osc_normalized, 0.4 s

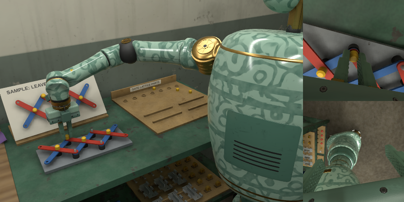R 344 -201 332, 0 0 -100, 0 -100 0, 110. L -225 672 55, 0 0 -100, 93 -37 0, 15. Base. Camera -804 -140 628, 74 53 -42, 57 -82 -3

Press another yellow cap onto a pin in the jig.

[0.000, 0.000, 0.000, 0.000, 0.000, 0.000, -1.00, 0.000, 0.000, -0.002, 0.000, 0.000, 0.000, 0.50, 0.000, 0.000, 0.000]
